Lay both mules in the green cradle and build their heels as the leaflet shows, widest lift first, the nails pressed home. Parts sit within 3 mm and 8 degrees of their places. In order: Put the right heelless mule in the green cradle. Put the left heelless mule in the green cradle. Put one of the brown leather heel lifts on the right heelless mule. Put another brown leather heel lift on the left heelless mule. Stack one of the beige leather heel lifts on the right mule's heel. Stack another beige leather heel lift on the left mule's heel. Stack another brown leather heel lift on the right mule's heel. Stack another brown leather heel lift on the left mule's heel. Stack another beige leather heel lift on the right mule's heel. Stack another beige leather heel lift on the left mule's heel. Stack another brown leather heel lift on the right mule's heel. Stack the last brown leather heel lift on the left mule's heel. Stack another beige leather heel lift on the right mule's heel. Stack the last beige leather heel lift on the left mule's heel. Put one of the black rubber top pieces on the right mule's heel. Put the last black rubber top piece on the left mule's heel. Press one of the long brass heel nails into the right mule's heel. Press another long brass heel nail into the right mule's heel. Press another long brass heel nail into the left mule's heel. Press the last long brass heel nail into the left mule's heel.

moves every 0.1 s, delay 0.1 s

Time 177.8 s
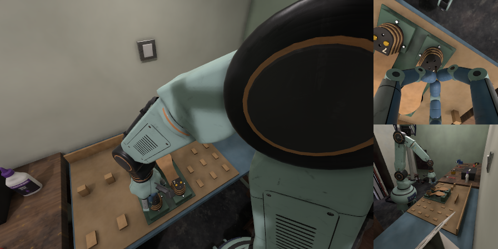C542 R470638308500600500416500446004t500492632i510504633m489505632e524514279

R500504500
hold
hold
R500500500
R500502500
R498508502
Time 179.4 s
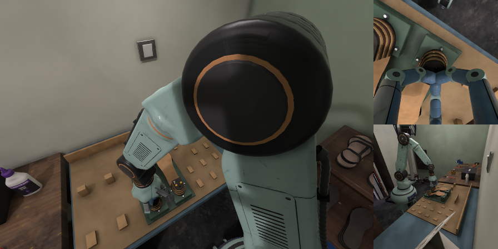C542 R469648309500600500416500446000t500493631i506503630m492504631e516517284

R500504499
Rt500503499
hold
hold
hold
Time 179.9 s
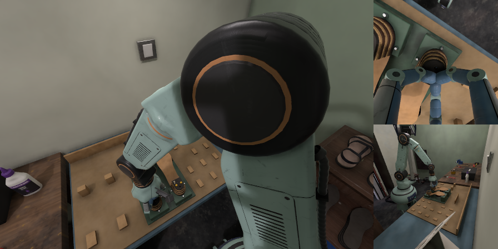C542 R468648310499600500416500446000t500493631i506504630m492504631e516517284

hold
hold
hold
hold
Rt500499500i501500501m500501500
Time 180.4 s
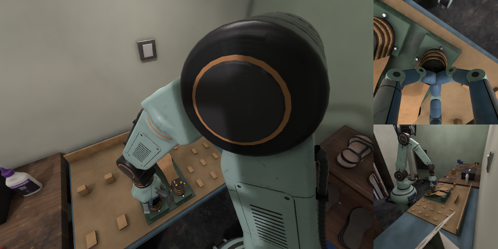C542 R468648310499600500416500446000t500494631i506504630m492504630e516517284

Rt500492501i506503502m495503501
Rt500488502i510505503m492505502
Rt500489502i510506503m492505502
Rt500491502i509505503m493504502
Rt500495502m495503502
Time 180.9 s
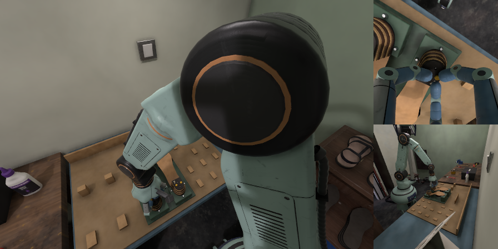C542 R469648309500600500416500446017t500483631i514508631m486508631e516517284

hold
R501502500m498501502
R499496503
R495489509i501500502
R487487523
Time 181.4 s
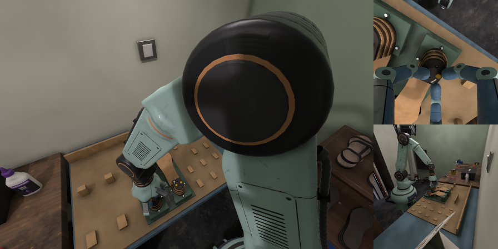C542 R468646311500600500416500446024t500480632i517510632m483510633e517517284

R480490536
R475493544
R473495547
R473497547
R473499547
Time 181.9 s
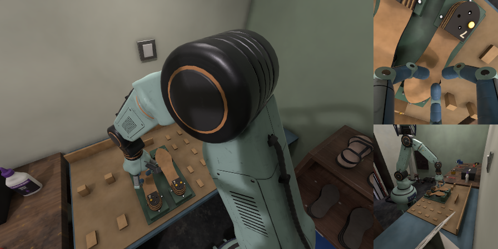C542 R455642334500600499416500446024t500480633i517510633m483510633e508524294

R474500548
R474501548
R473504547
R473506546
R473509547
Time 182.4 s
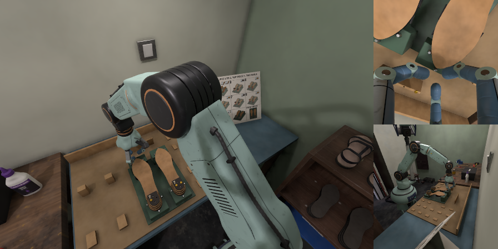C542 R441643357500600499416500446024t500480633i517510633m483510633e499536305

R475511544
R480510536
R485507526
R492504514
hold
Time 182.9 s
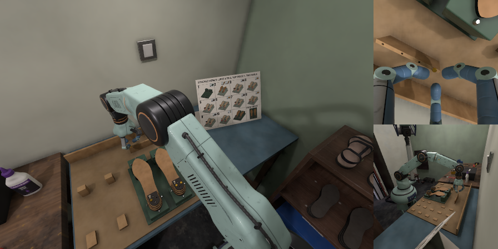C542 R430647376500600499416500446024t500480633i517510633m483510633e488558318

hold
R500500500
hold
R499506500
R499512500
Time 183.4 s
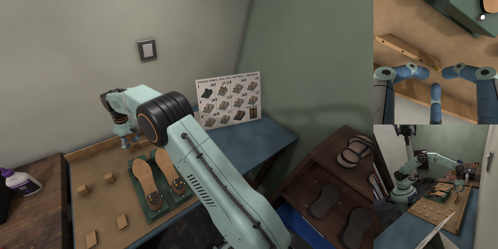C542 R430648377500600500416500446024t500480633i517510633m483510633e488558318

R500514500
R500513500
R500511500
R500509500
R500505500
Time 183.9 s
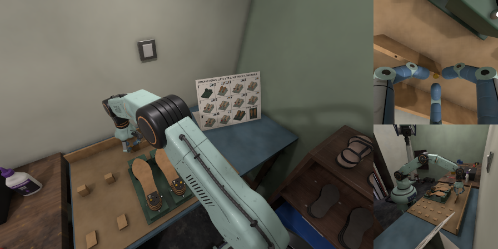C542 R430655377500600500416500446024t500480632i517510633m483510633e487561319

hold
Rt500500501
hold
Rt500504501i495497500m504497500
hold
Rt500504501i495497500m505497500
Rt500503500i495497499m505498499
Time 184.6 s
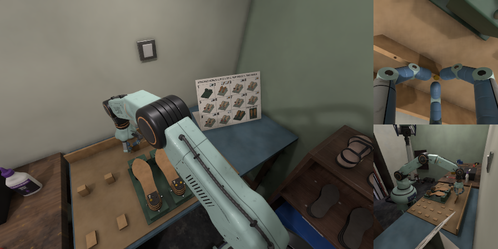C542 R430655377500600500416500446014t500485632i513507633m486508633e487561319

Rt500503501i495497500m505498500
Rt500503501i495497500m505498500
Rt500504501i498499500m500500499
Rt500504500i500500499m500500499
Rt500504500
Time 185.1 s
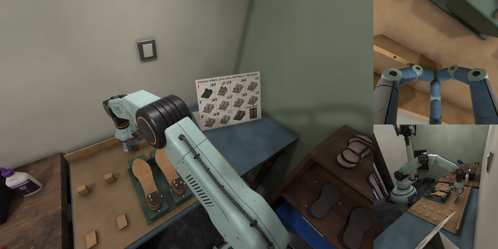C542 R430655377500600500416500446006t500490632i509505634m488506633e487561320

Rt500504501
Rt500504501
Rt500500499i497499498m502499498
Rt500501498i494497497m505497497
Rt500503497i492496495m508496495
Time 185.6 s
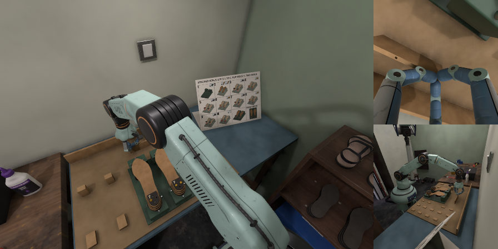C542 R430655377500600500416500446005t500492632i510504633m488506632e487561319

hold
Rt500504497i492497495
hold
hold
R500497500
R500492500
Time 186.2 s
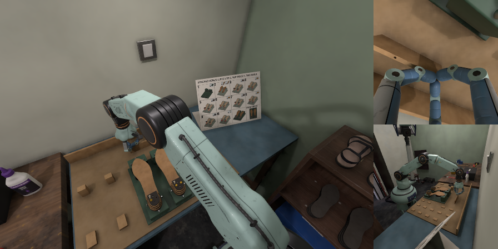C542 R430655377500600500416500446005t500492632i510504633m488505632e487561320

R500483500
R500476499
R504468493
R509464485m506496496
R517469472t500503498i493499495m505497496
